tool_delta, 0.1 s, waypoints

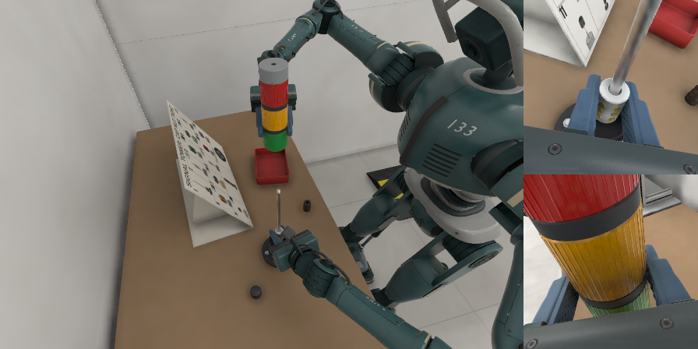R 9 401 516, 1 30 -96, -100 -1 -2, 57. L 8 663 404, -40 44 80, 89 0 45, 21. Base. Camera 757, -4 73 68, 100 5 0

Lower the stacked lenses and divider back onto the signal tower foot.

R501500500501500500492 L500501500500500500527 B499500500
